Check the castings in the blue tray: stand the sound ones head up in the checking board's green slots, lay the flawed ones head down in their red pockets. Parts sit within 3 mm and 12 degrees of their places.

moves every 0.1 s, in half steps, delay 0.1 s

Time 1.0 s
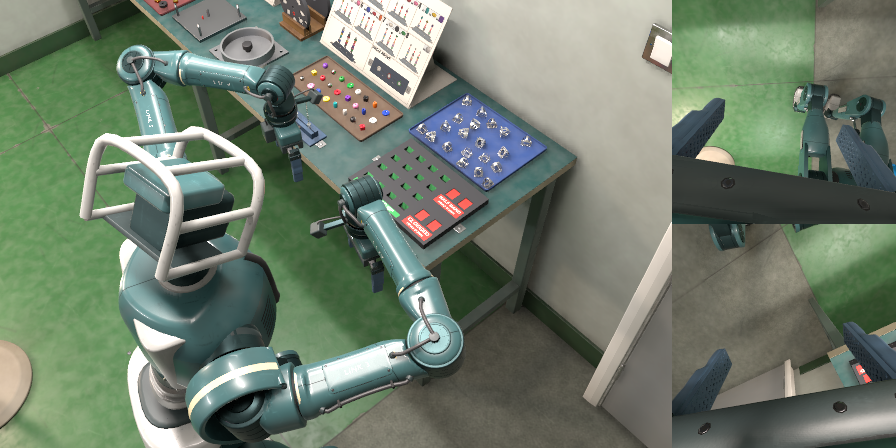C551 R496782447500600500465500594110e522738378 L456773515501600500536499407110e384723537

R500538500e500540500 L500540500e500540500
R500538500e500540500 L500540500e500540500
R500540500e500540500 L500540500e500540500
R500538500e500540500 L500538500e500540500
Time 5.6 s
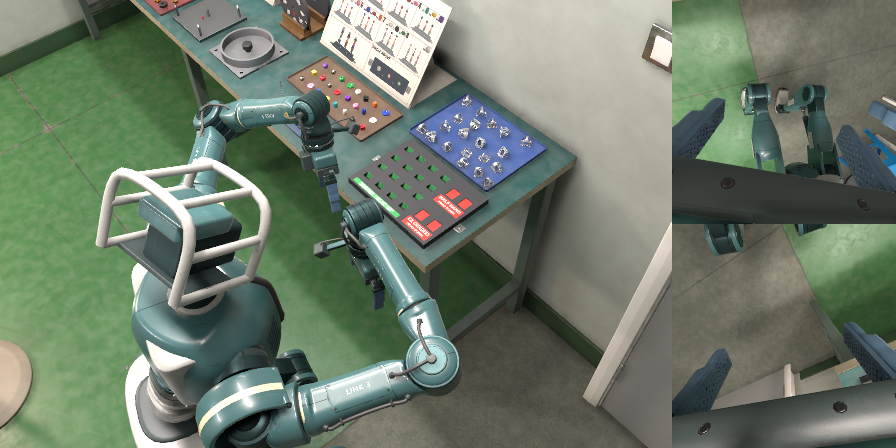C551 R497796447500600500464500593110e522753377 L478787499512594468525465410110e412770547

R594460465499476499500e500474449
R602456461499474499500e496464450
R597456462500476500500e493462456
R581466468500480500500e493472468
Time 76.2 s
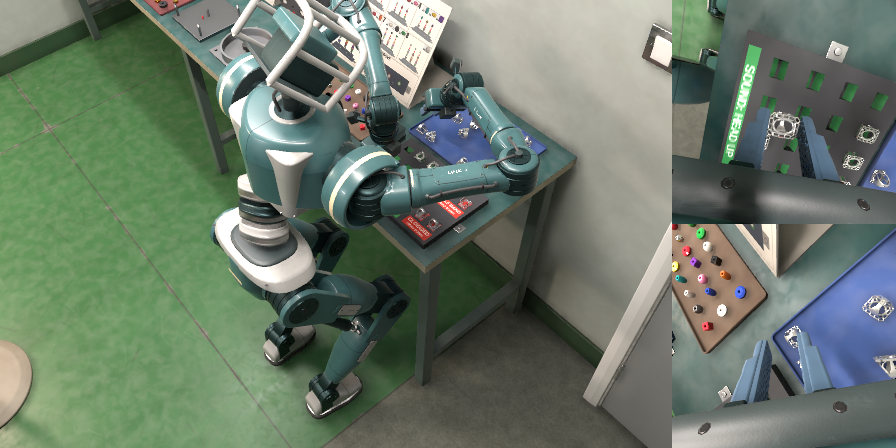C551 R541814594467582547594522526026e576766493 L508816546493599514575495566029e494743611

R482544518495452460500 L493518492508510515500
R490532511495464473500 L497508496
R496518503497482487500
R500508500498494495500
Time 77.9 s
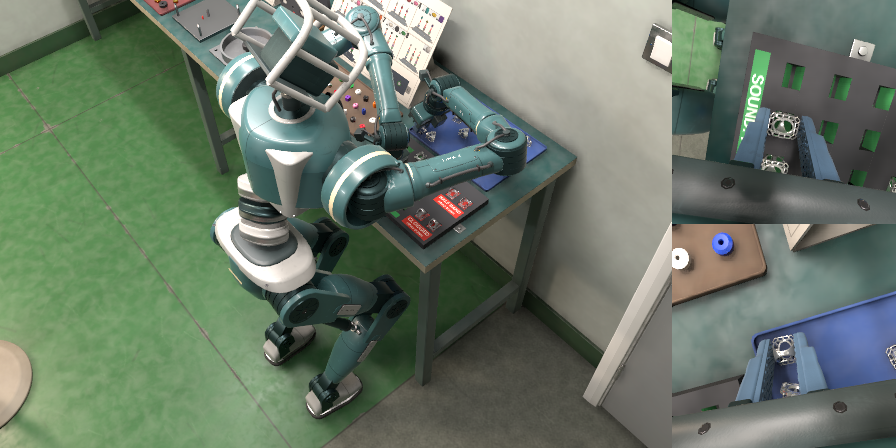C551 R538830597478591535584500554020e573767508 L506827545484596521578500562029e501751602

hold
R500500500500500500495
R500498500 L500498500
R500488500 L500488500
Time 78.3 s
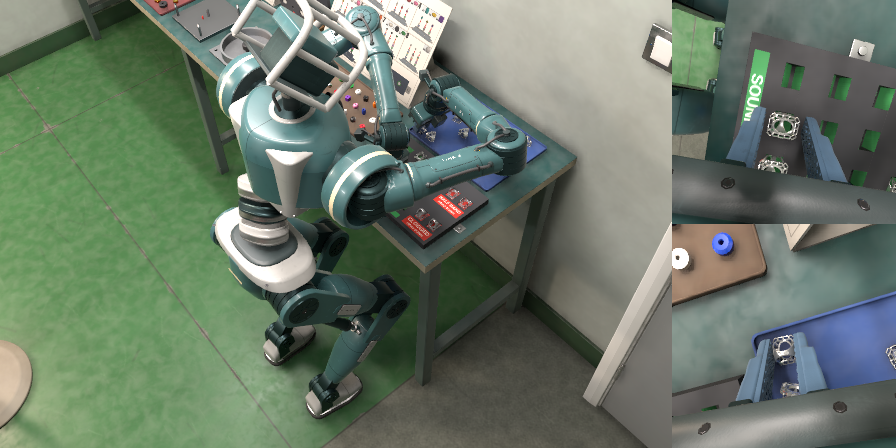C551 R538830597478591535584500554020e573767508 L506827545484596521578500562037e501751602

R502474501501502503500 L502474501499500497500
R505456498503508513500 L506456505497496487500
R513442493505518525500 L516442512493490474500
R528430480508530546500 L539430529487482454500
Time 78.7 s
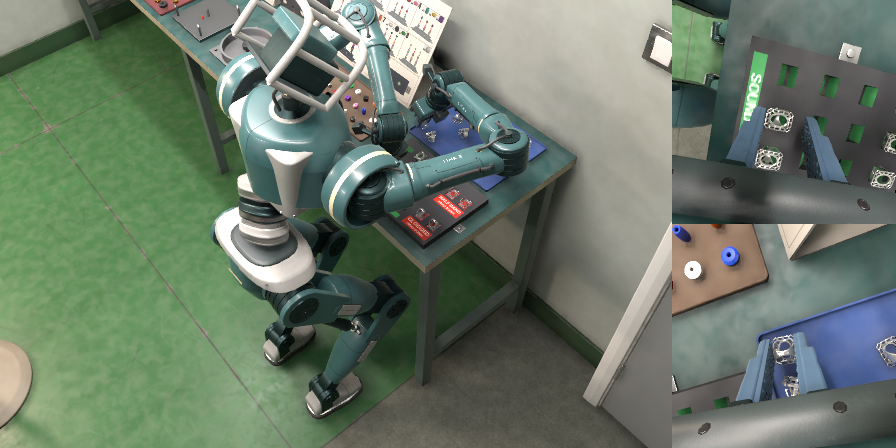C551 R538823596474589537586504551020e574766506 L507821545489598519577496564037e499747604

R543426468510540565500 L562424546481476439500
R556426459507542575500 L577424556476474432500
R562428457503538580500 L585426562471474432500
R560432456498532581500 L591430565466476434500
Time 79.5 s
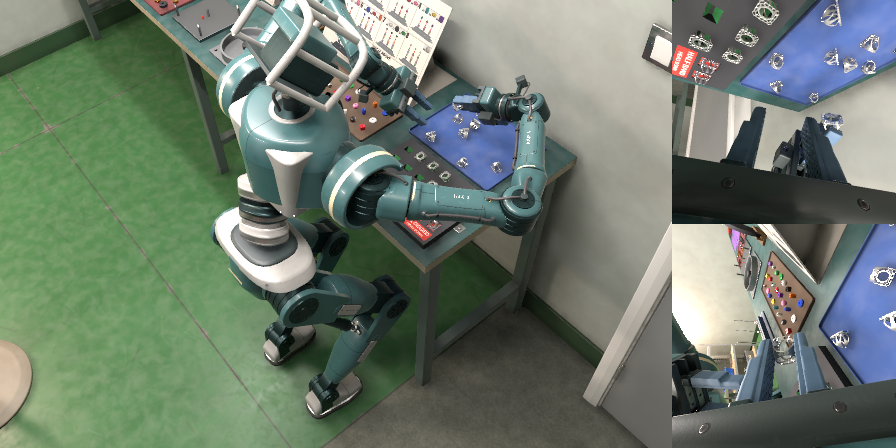C551 R560793580428533561549586511020e576778477 L540790569571570491533479592037e468740637

R532456476487504576500 L585458544454490444500e463600547
R517470488489498562500 L565474530462494454500e479598530
R503482499491496545500 L544488515473498469500
R496492503495498524500 L522496504486500484500
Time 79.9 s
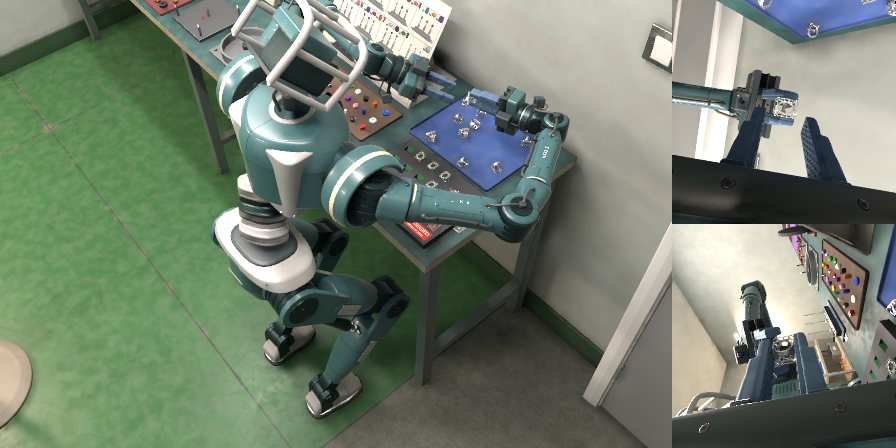C551 R566785576420499560502600503020e575784476 L555783578591537481522497598037e460759647

L509500500495500493500
hold
hold
hold
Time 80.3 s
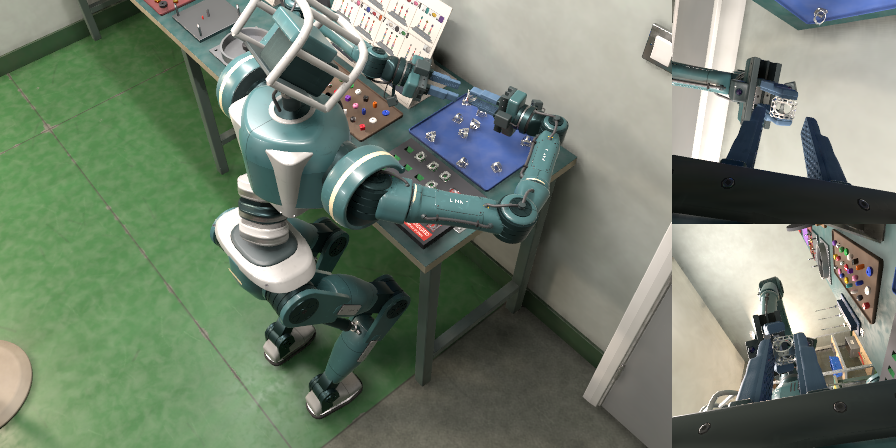C551 R566785576420495560495600501020e575786477 L557783578593531479522500598037e460766648

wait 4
L504504497500502500500
L508508497500506500500
L518512495
L525512495
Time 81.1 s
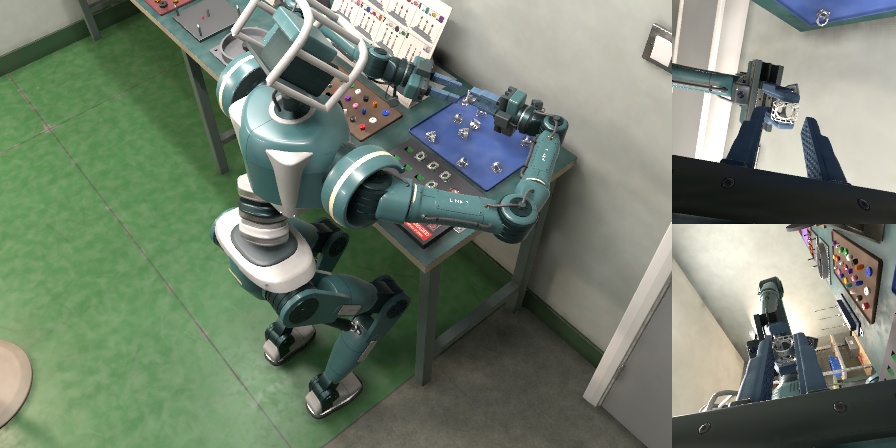C551 R566785576420495560495600501020e575786477 L559784578592531477524500597037e460766648

L526510493500502500500
L523508494
L515506496
L508502497500500500487
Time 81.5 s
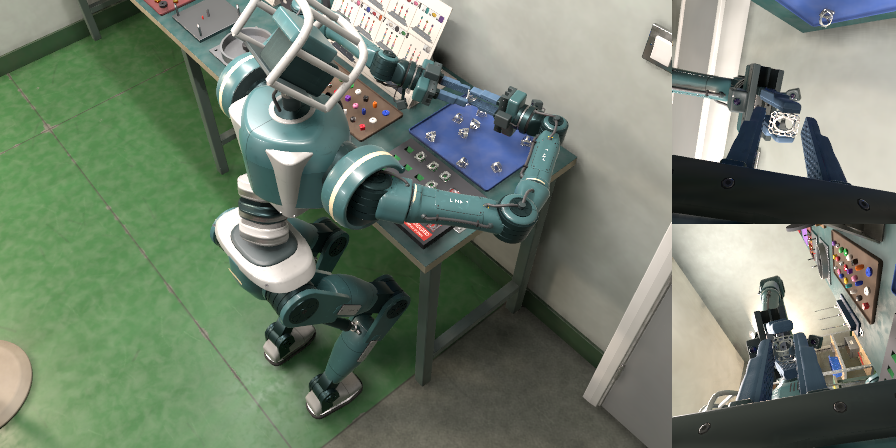C551 R566785576420495560495600501020e575786477 L564786576592531476525500597037e464768646

hold
L502500501
hold
R499500502500500500515
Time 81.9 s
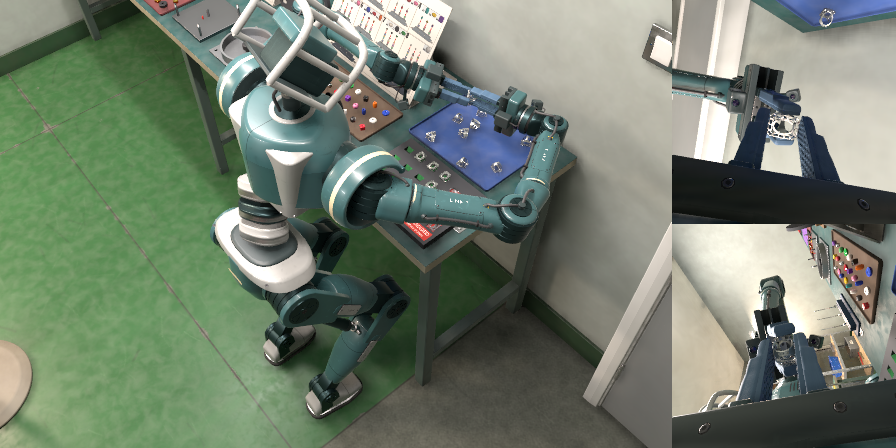C551 R566785576420495560495600501020e575786477 L564786576592531476525500597029e465769646

R499500502500500500510
hold
hold
R503500499 L498500499
R511500496 L487500503
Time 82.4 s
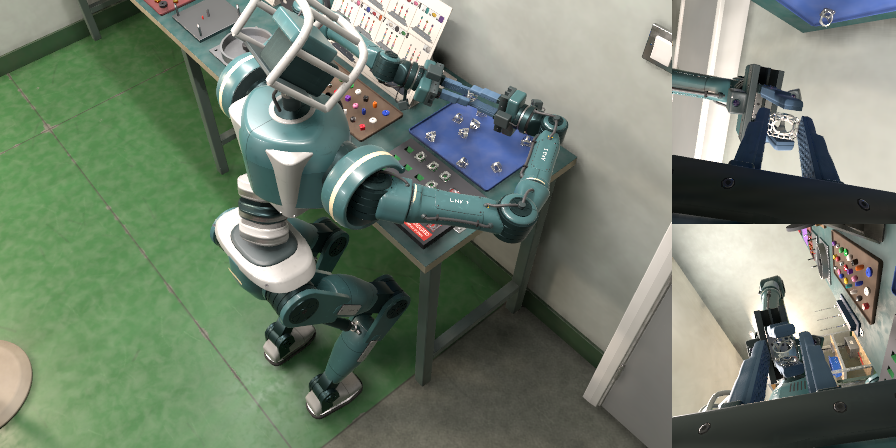C551 R566785576420495560495600501030e575786477 L564786576592531476525500597029e465769646

R521502493501500498500 L476500504503500504500
R532508489503502481500 L453508497519502521500e487432503
R538518483503506462500 L431520486538504541500e499382488
R535530475505508440500 L411532476546506552500e511372470
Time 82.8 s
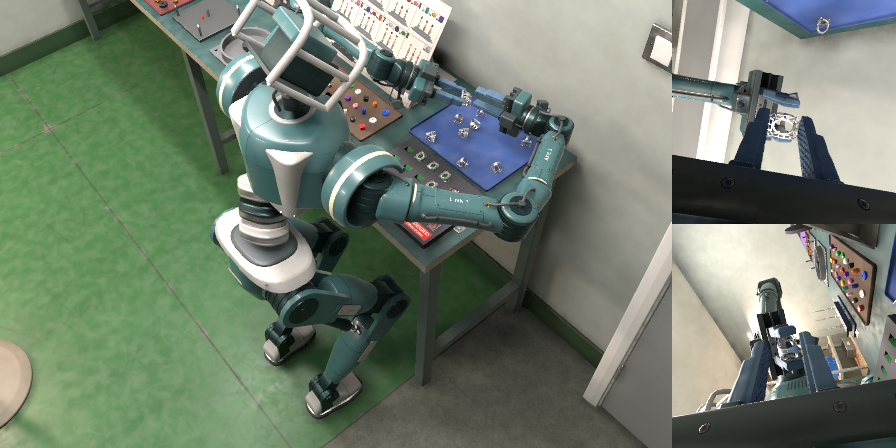C551 R570785575420499561500600502030e575785478 L559787576590537477526497597029e463764647

R528544471505506427500 L399544470548510555500e520388456
R524554470503502421500 L391550464545512558500e528404447
R522558469499496421500 L390550461542516559500
R522560469496492422500 L391552459540518560500
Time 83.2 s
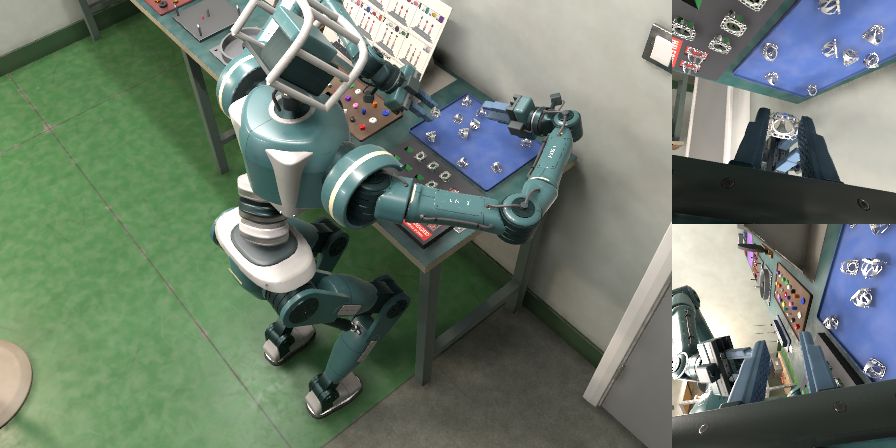C551 R576794569431534564547588505030e575778470 L539795570568573490537478590029e466740639

R520562468494486421500e492470462 L389554458539520562500
R519564467492482422500 L393558458533522563500
R515564470488478425500 L398558458529524563500
R513566473485476432500 L410558462523522563500
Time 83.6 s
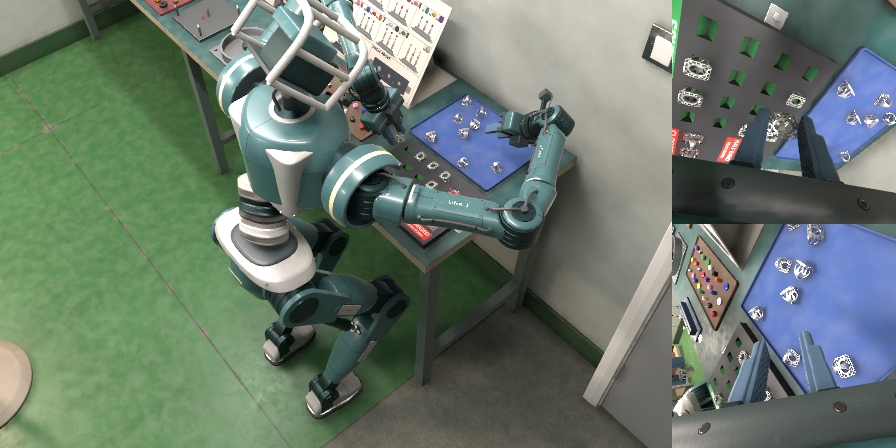C551 R580807563456569558587549508030e574773463 L517806561530595506559476577029e478732625

R512564477482476437500 L423554466520520559500
R508552484483478449500 L447546476514518547500
R504536491486484464500 L469534487510514534500
R502520496492492480500 L487520496504506520500
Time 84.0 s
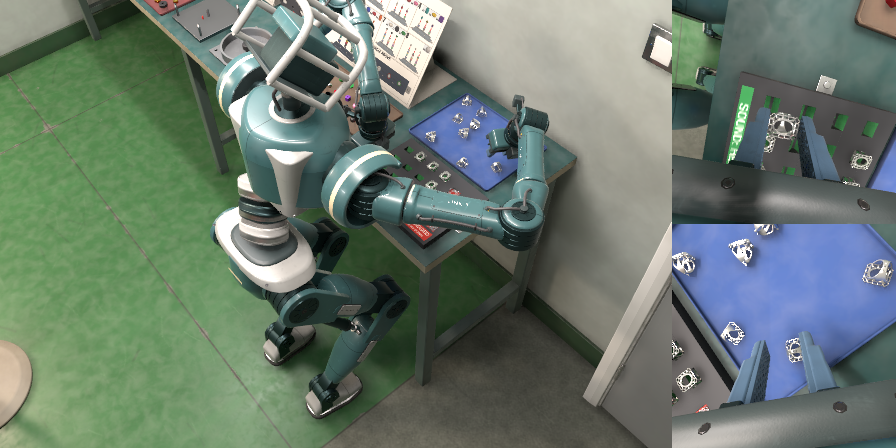C551 R583820558484589543597508521030e573771462 L501817554492598518576495564029e492738612

hold
hold
R500500500
hold
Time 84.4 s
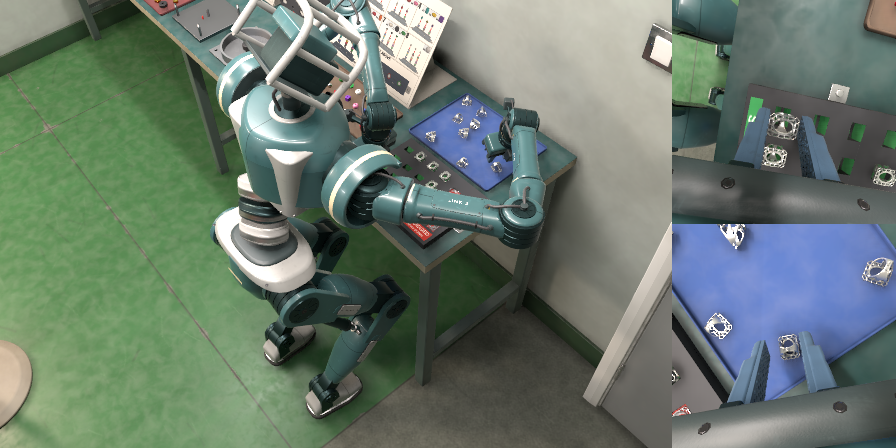C551 R583823558490591540597500524030e573771463 L499820554484597520578500562029e494741611

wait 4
R501516498 L499514502
R503530499 L501530503501500498500
R503536499 L499534502
R500528500 L500528500
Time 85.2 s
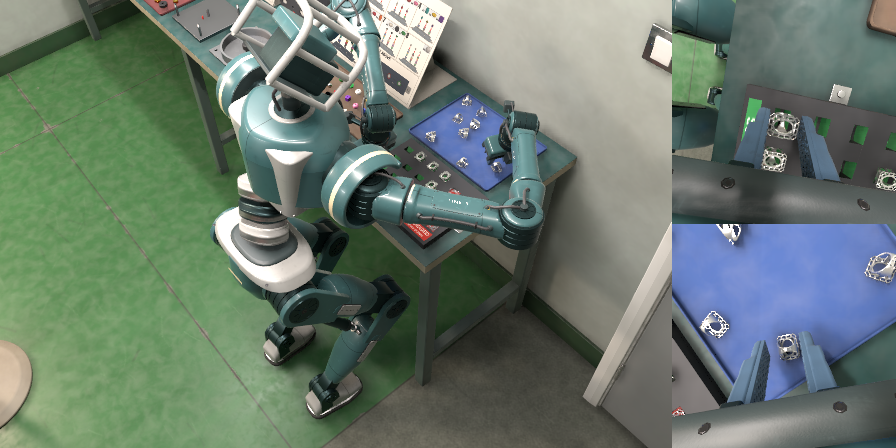C551 R583826557490591540597500524030e573772463 L499823554484597520578500562029e495742610

R498518499 L500518500
R500508500501500498486 L500510500500500500514
R500504500 L500502500500500500508
hold
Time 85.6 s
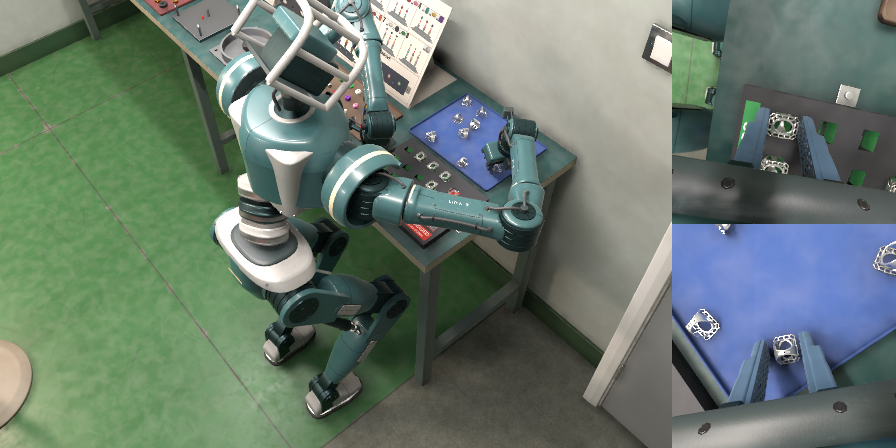C551 R583830557490591540597500524027e573773463 L499827554484597520578500562033e496744610

hold
R500498500 L502498501
R500490500 L502488501
R500476500501502503495 L502474501501500498500
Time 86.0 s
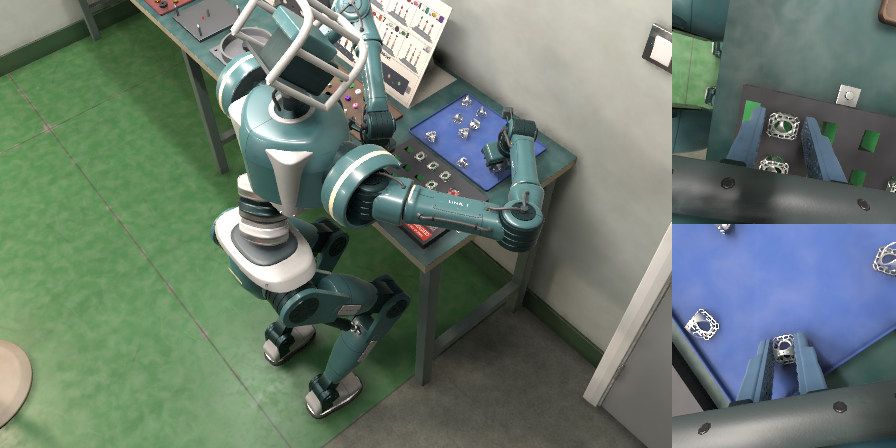C551 R583830557490591540597500524020e573774463 L499827554484597520578500562037e496745610

R499456502505506513500 L507456504497496487500
R497440505509512527500 L518444509493490474500
R491430513515520546500 L543432521487482454500
R483426521518526563500 L570424535482476437500e419438560
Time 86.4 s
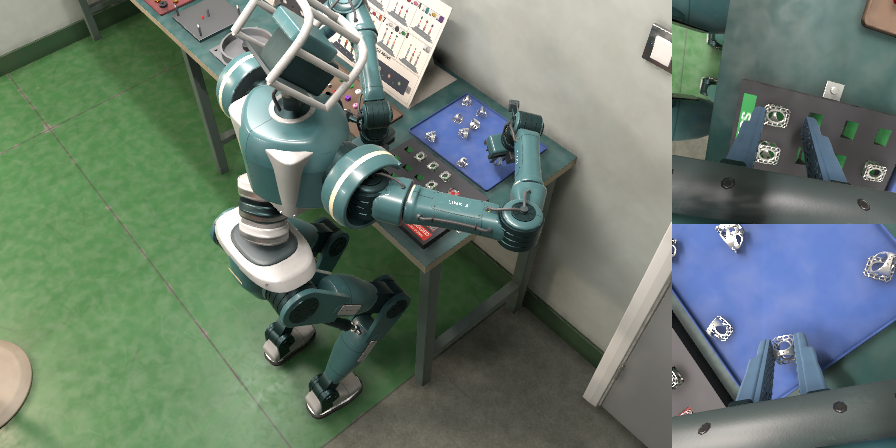C551 R583822558484589543598508520020e573772462 L501819555493598518576494565037e491739613

R478426527517526573500e503504508 L589424542476474432500
R476428530515522579500 L598428546471474432500
R472430533509518580500 L604430547467476432500
R470434534506514581500 L606434548461478434500
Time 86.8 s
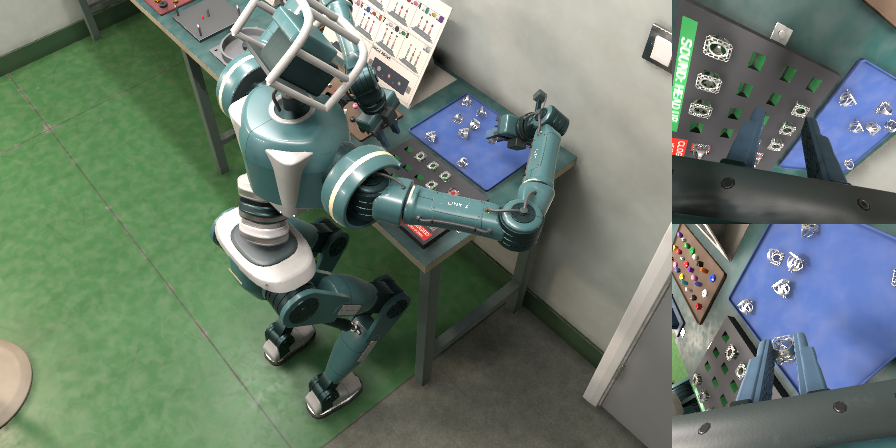C551 R579806563453566558584554507020e573773463 L518803563537593505554474580037e474730627

R470436534503510580500 L607438546458482437500
R469438536499506582500 L609440545453484437500e453576564
R467446535497498579500 L604450538453486441500e472594553
R466456532496494572500 L594460531453490446500e483606543
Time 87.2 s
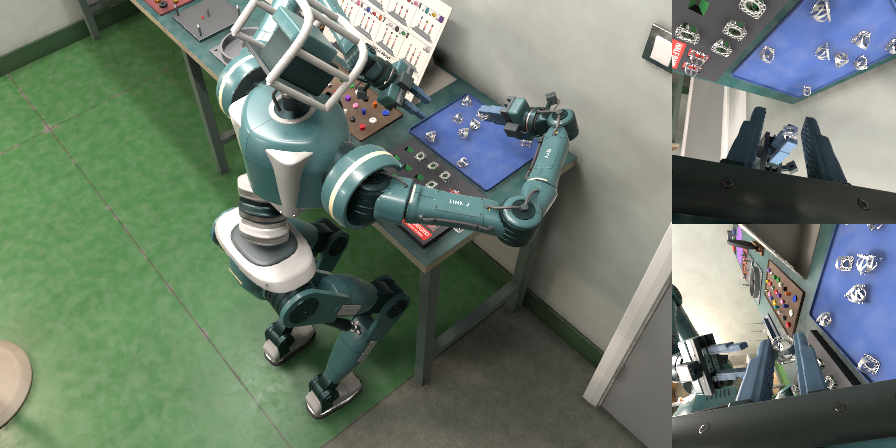C551 R572792570429529564540591503020e575778470 L540789573575565489530480593037e461741642

R471470528496494558500 L573476520461494456500e496604527
R476480522497494543500 L548490511471498468500e499586515
R488490512500496522500 L524498501485500481500
L509500500
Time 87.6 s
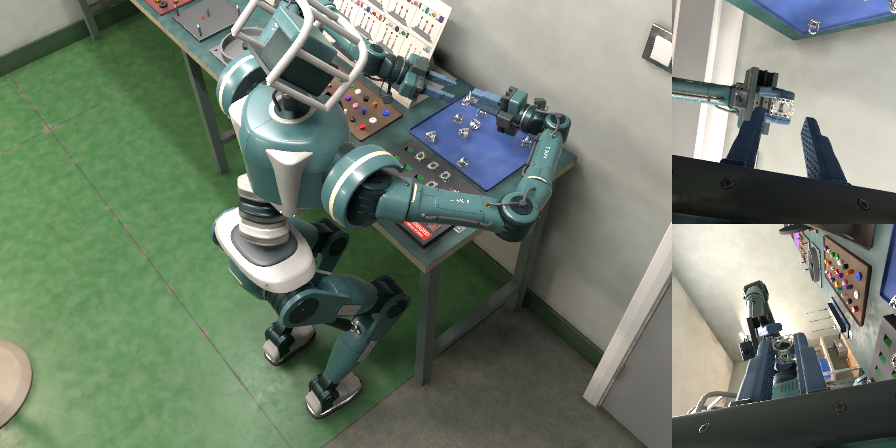C551 R567785576420498560498600501020e575784477 L556783578592534480522498598037e459760648

R498500499500500500500
hold
hold
hold
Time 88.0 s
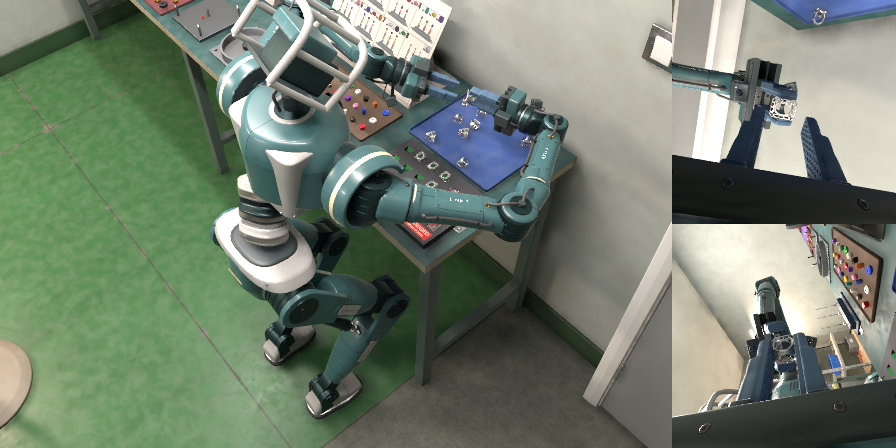C551 R566785576420495559495600501020e575785478 L557783579593531479522500598037e459763648

L515508496500504504500
L530514493501506507500
L536516491499504506500
L529512490
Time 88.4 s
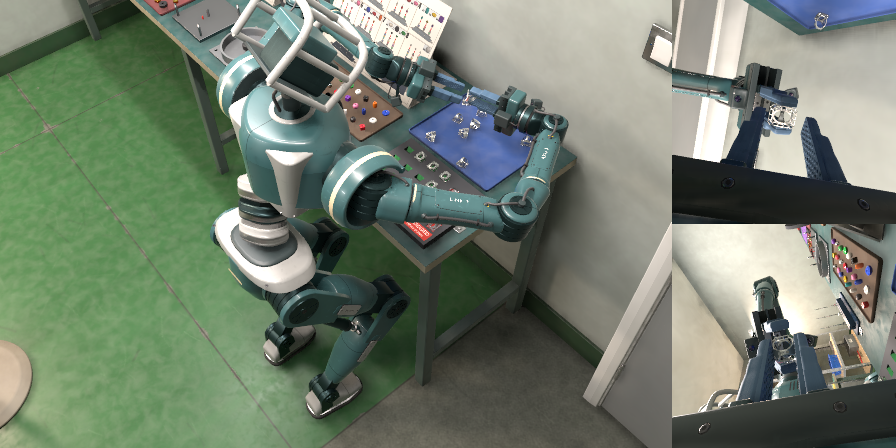C551 R566785576420495559495600501020e575785478 L561785578591533477524500597037e462762647

L519508494
L508502497501500498487
hold
L500500500
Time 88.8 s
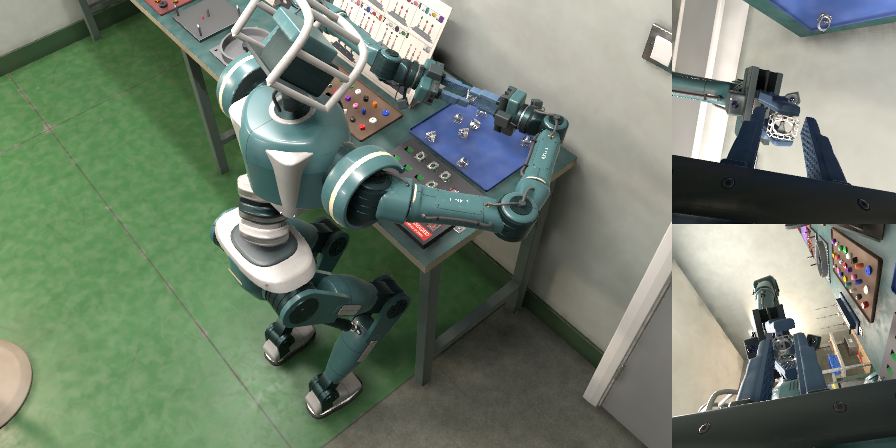C551 R566785576420495559495600501020e575785478 L564786577591534477525501597032e465763645

hold
R500500500500500500515
R500500500500500500510
hold
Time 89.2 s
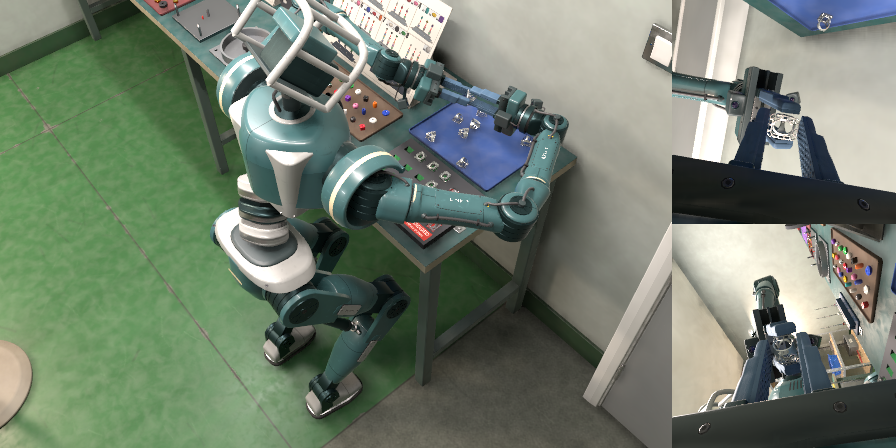C551 R566785576420495559495600501029e575785478 L564786577591533477525501597029e465764645

hold
R503500499 L498500499
R511500496 L490498502
R521502495501500498500 L479500503503500504500
R527506491502500483500 L465508494517502520500e497434492
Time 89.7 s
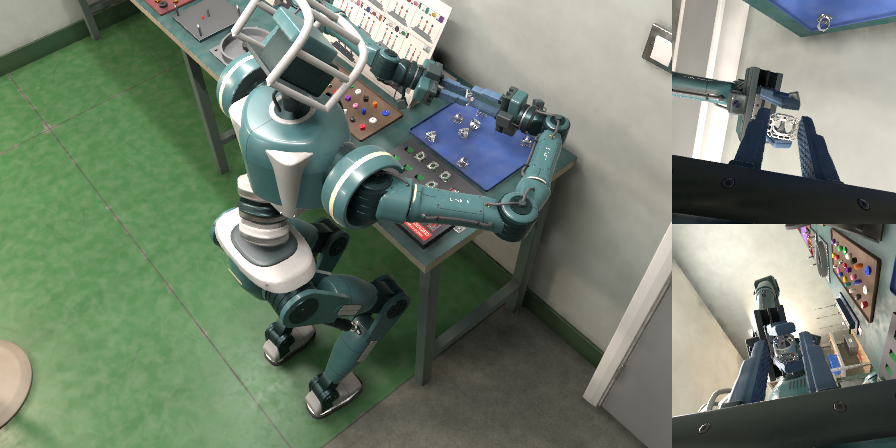C551 R567785575420495559495600501030e575785478 L563786577591534477525500597029e465764646

R526512488504498464500 L453518481535504537500e511386474
R517520484505496445500 L444526468542508546500e523376453
R505530485507492432500 L442536460541508547500e533396443
R497536483508486426500 L442540455539510548500e542416434
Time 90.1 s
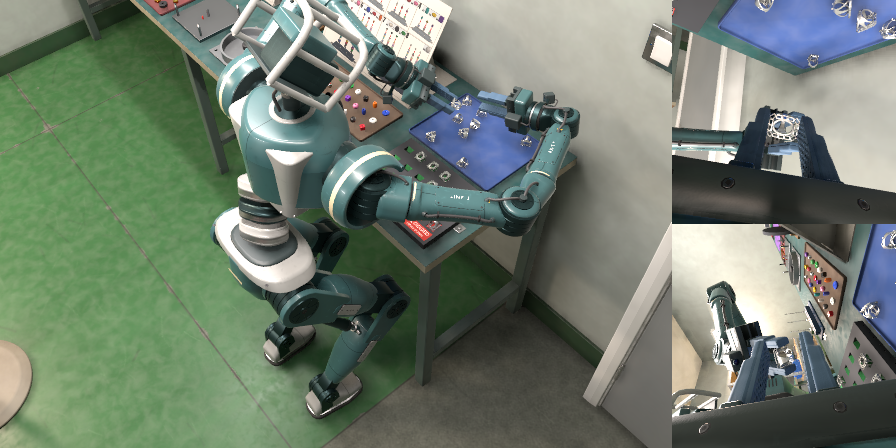C551 R571788573420517558524597504030e576781478 L553790572579560484530485594029e466746641

R491540482506482425500 L442542451539512548500e549434428
R489542481504478428500 L443544449536514549500e553454426
R487542480502472429500 L442544446531516549500e555472425
R487546480499468430500 L442546446528518552500
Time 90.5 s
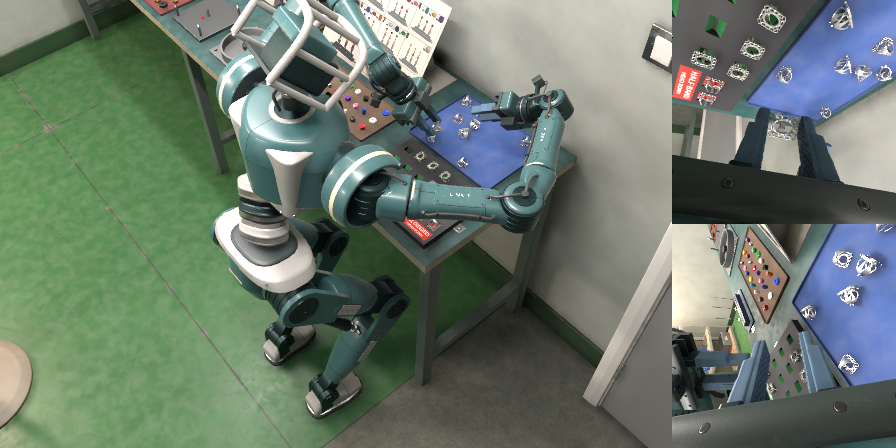C551 R569797569433555549569571515030e576774475 L541799561552585498546474585029e476731627

R487546482498464432500 L445546448526518551500
R485548481494460437500 L446550446525520553500
R485546481490456439500 L449550450523520554500
R484548483487454440500e502470523 L455550455519518552500
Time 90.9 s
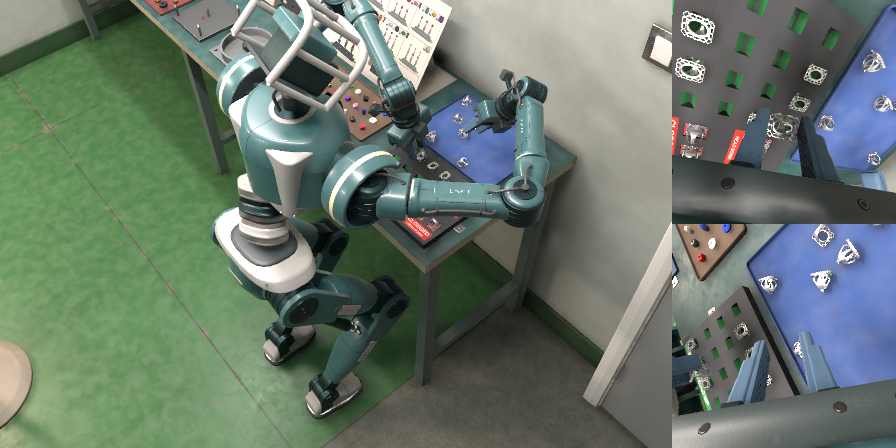C551 R566807565456584532588533536030e576769475 L530809550517598510566481573029e489732611

R484550483483452445500 L464548464514516547500
R486550484480452450500 L474540476510514538500
R488546488480456454500 L485530486506512528500
R492538494482464464500 L494516495504506515500
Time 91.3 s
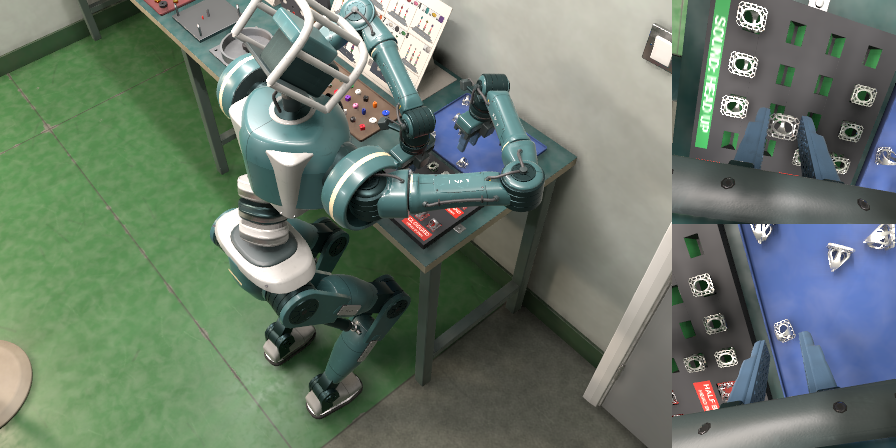C551 R563817562485598510578505563030e577764481 L523818543488597519577498563028e499741597

R495528497484474474500
R499516497490486488500
R498506499497494496500
L501500498
